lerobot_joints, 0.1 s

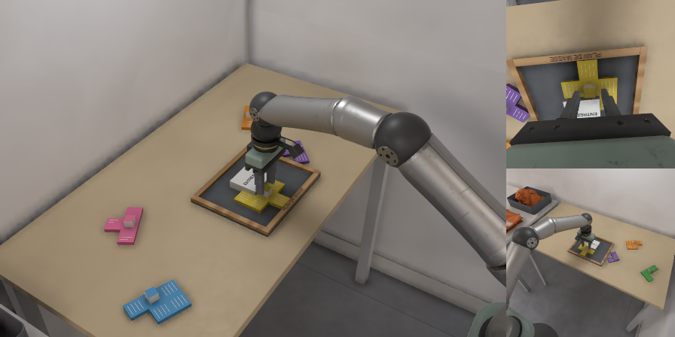R joints -1 50 -17 64 14 68 -16, 692 -87 50, 0 0 -100, 0 100 0, 40. Torso joints 384. Base. Camera 129 811 965, 43 -64 -63, -83 -55 -1
{"j1.pos": -1.2, "j2.pos": 49.9, "j3.pos": -17.1, "j4.pos": 63.7, "j5.pos": 14.0, "j6.pos": 68.3, "j7.pos": -15.5, "grip.pos": 36, "t1.pos": 384.4, "forward.pos": 0.0, "left.pos": 0.0, "turn_left.pos": 0.0}

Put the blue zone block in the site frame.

{"j1.pos": -4.9, "j2.pos": 47.1, "j3.pos": -17.5, "j4.pos": 66.0, "j5.pos": 14.1, "j6.pos": 67.0, "j7.pos": -10.7, "grip.pos": 36, "t1.pos": 384.3, "forward.pos": 0.0, "left.pos": 0.0, "turn_left.pos": 0.0}
